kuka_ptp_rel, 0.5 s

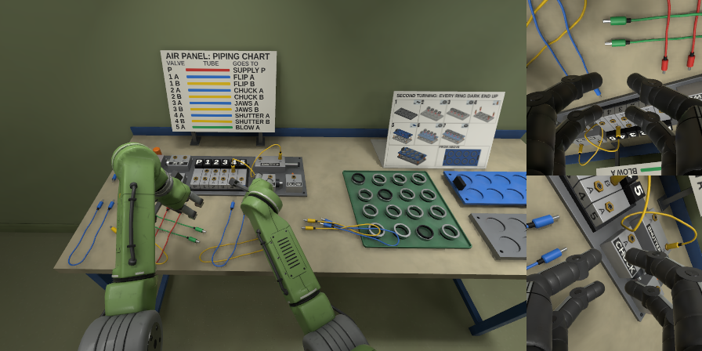R joints -28 7 25 81 4 -79 76, 661 22 114, 76 7 -64, 59 -47 65, 22, tips 19 -19 146, 18 19 146, -18 18 147, -18 -18 147. L joints 7 -17 82 56 56 -128 -73, 556 214 161, 31 -14 -94, 42 91 1, 23, tips 18 19 147, 18 -19 146, -18 -19 147, -18 19 147. Torso joints 773. Base. Head 0 46. Camera 114 1 742, 70 0 -72, 0 -100 0

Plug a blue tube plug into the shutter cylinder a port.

R: PTP_REL {A1 -3.58, A2 1.00, A3 -3.24, A4 -2.51, A5 -10.32, A6 6.10, A7 24.58}
